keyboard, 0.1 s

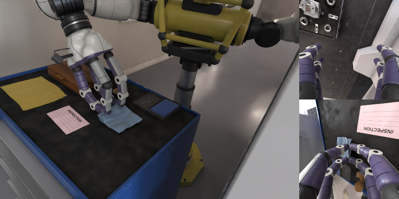R -89 377 544, 45 83 -33, -67 56 49, 0, tips 30 -10 236, 29 13 235, -29 11 236, -29 -13 237. L 901 283 401, 0 100 0, -91 0 41, 202, tips 29 117 235, 29 -117 234, -29 -117 234, -29 117 234. Camera 417, 6 54 84, 99 -10 0

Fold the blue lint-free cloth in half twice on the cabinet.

R> r1
